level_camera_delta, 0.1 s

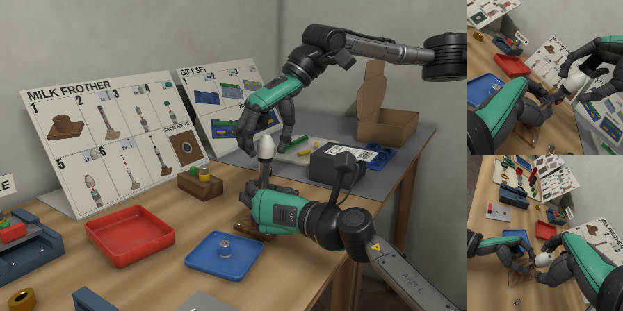R 56 214 633, -6 100 -1, -95 -6 -31, 46, tips 15 16 124, 23 77 125, 6 77 125, -10 40 66, -21 39 59. L 53 295 627, -8 17 98, 100 7 7, 16, tips 16 -33 123, 23 -64 125, 6 -64 125, -10 -43 56, -22 -42 51. Base. Camera 383, -1 34 94, 100 2 0

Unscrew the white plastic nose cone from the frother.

R500501499500500500494t500504500i500498500m500498500r500500499l500500500 L504503500500501499485t504462480i497521491m499522489r500500500l501500500
